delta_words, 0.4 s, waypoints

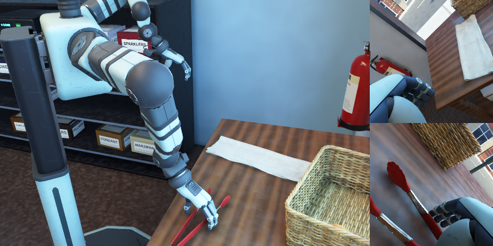R 20 656 700, 0 100 0, 84 0 -54, 73, tips 13 -4 104, 18 82 106, 4 82 105, -11 83 102. L -47 427 1205, 0 100 0, -100 0 0, 61, tips 12 -2 104, 18 -76 105, 3 -76 105, -10 -76 102. Camera 673, -2 46 89, 100 4 0

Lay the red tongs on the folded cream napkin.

R left 1 close 16t500510500i500493500m500492500r500492500 L right 0 open 1t500500500i500500500m500500500r500500500
